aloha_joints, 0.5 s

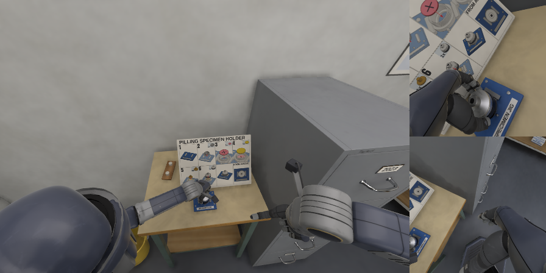R joints 29 95 -91 121 74 -86 156, 376 -30 320, 0 56 -83, 55 -70 -47, 96, tips 15 -12 123, 21 106 124, 4 106 125, -13 107 122, -28 104 102. L joints 75 37 -106 85 12 -47 42, 486 253 37, -1 0 -100, -100 -9 1, 49, tips 14 -12 125, 23 -76 126, 6 -75 125, -10 -43 56, -22 -42 51. Torso joints 736. Base. Camera 108 43 789, 69 38 -62, 48 -88 0
[1.308, 0.644, -1.848, 1.486, 0.214, -0.813, 0.734, 0.51, 0.014, -0.012, 0.125, 0.023, -0.076, 0.126, 0.006, -0.075, 0.125, -0.010, -0.043, 0.056, -0.022, -0.042, 0.051, 0.504, 1.652, -1.594, 2.115, 1.294, -1.499, 2.725, 1.00, 0.015, -0.012, 0.123, 0.021, 0.106, 0.124, 0.004, 0.106, 0.125, -0.013, 0.107, 0.122, -0.028, 0.104, 0.102, 0.736, 0.000, 0.000, 0.000]

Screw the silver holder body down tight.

[1.190, 0.990, -2.056, 1.397, 0.828, -0.437, 0.279, 0.35, 0.018, -0.031, 0.123, 0.023, -0.067, 0.124, 0.006, -0.065, 0.123, -0.011, -0.043, 0.056, -0.021, -0.041, 0.052, 0.502, 1.652, -1.595, 2.118, 1.292, -1.500, 2.729, 1.00, 0.015, -0.012, 0.123, 0.021, 0.106, 0.124, 0.004, 0.106, 0.125, -0.013, 0.107, 0.122, -0.028, 0.104, 0.102, 0.736, 0.000, 0.000, 0.000]
